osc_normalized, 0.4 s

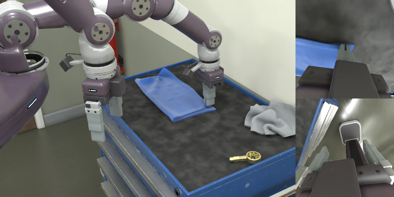R 344 64 225, 0 0 -100, 0 -100 0, 94. L 491 541 27, 2 1 -100, 66 -75 1, 3. Camera 685 -619 708, -29 82 -49, 95 30 -6

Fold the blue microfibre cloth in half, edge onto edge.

[0.001, 0.001, 0.000, 0.000, 0.000, 0.000, -1.00, 0.012, -0.017, -0.020, 0.000, 0.000, 0.000, 0.99]
